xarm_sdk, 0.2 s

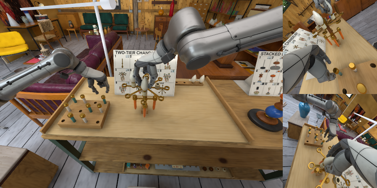R 495 5 1065, 0 -1 -100, 52 85 -1, 26, tips 15 30 134, 26 71 135, 6 72 135, -11 45 61. L 582 246 938, 0 0 -100, -26 97 0, 21, tips 14 -25 135, 16 -78 136, 7 -47 80, -11 -44 71. Base. Camera 138 5 1334, 74 3 -67, 4 -100 0
right.set_servo_cartesian([495.2, 5.4, 1064.8, -179.6, -0.1, 148.6])
right.set_gripper_position(212)
right.move_thumb(15.1, 29.5, 133.8)
right.move_index(25.7, 71.3, 135.0)
right.move_middle(6.5, 71.9, 135.1)
right.move_ring(-10.8, 45.2, 61.1)
left.set_servo_cartesian([581.7, 246.3, 937.8, 180.0, 0.0, -165.1])
left.set_gripper_position(174)
left.move_thumb(14.3, -24.7, 134.5)
left.move_index(16.0, -77.6, 135.9)
left.move_middle(6.9, -46.9, 80.0)
left.move_ring(-10.7, -43.5, 70.9)
base.move(0.0, 0.0, 0.0)

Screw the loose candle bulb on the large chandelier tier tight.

right.set_servo_cartesian([495.7, 5.3, 1064.0, -179.8, 0.3, 124.9])
right.set_gripper_position(93)
right.move_thumb(16.1, 49.6, 127.7)
right.move_index(24.2, 62.3, 132.2)
right.move_middle(6.0, 60.8, 131.0)
right.move_ring(-10.8, 46.2, 60.6)
left.set_servo_cartesian([582.2, 245.5, 937.7, 180.0, 0.0, -165.1])
left.move_thumb(14.0, -24.8, 134.5)
left.move_index(15.8, -77.1, 135.9)
left.move_middle(6.7, -47.0, 79.5)
left.move_ring(-10.7, -43.7, 70.5)
